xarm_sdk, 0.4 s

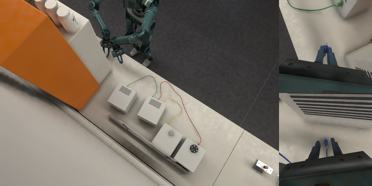R 537 88 51, 50 30 -82, 51 -86 0, 35. L 508 273 91, 24 52 -82, 90 -43 0, 13. Base. Camera 902 1011 1711, -17 -23 -96, -70 71 -5
right.set_servo_cartesian([537.3, 87.7, 50.9, -179.7, -35.3, 30.3])
right.set_gripper_position(274)
left.set_servo_cartesian([507.5, 273.4, 90.6, 180.0, -35.0, 64.8])
left.set_gripper_position(97)
base.move(0.0, 0.0, 0.0)

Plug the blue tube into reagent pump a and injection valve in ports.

right.set_servo_cartesian([537.9, 87.4, 44.5, -179.8, -35.2, 30.4])
left.set_servo_cartesian([507.6, 273.4, 90.6, 180.0, -35.0, 64.8])
left.set_gripper_position(0)
base.move(0.0, 0.2, 0.0)
